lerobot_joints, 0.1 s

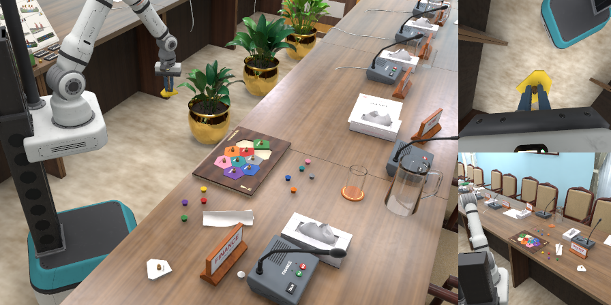R joints -20 30 118 1 32 -48, 493 160 107, 0 1 -100, -92 39 1, 12. Torso joints 486. Base. Camera 33 -1632 1105, 32 74 -59, 93 -37 3
{"j1.pos": -20.1, "j2.pos": 30.0, "j3.pos": 118.1, "j4.pos": 1.1, "j5.pos": 31.9, "j6.pos": -47.8, "grip.pos": 11, "t1.pos": 486.2, "forward.pos": 0.0, "left.pos": 0.0, "turn_left.pos": 0.0}

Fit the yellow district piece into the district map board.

{"j1.pos": -20.3, "j2.pos": 30.0, "j3.pos": 117.9, "j4.pos": 0.9, "j5.pos": 31.9, "j6.pos": -47.5, "grip.pos": 0, "t1.pos": 486.2, "forward.pos": -20.3, "left.pos": -0.7, "turn_left.pos": -3.6}
